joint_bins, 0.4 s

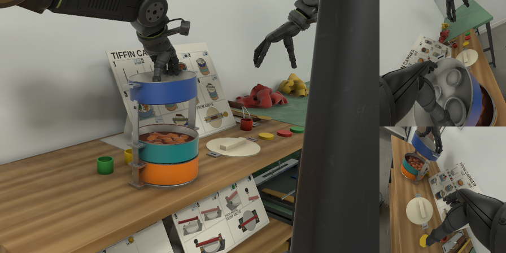R joints 45 44 -53 92 83 -64 -42, 517 -155 242, 0 0 -100, 28 96 0, 81, tips 13 -10 103, 18 89 104, 3 89 105, -11 90 102, -24 88 86. L joints 23 66 -57 133 28 -52 45, 384 177 223, -1 -5 -100, -89 45 -2, 81, tips 2 24 93, 18 -109 90, 3 -111 91, -11 -111 88, -26 -105 69. Torso joints 937. Base. Camera -537 379 414, 92 -26 -29, -26 -96 3

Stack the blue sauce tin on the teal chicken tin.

128 128 128 128 128 128 128 255 128 128 128 128 128 128 128 128 128 128 128 128 128 128 128 123 124 126 127 118 128 131 255 128 128 128 128 128 128 128 129 128 129 128 128 128 128 128 128 128 128 128
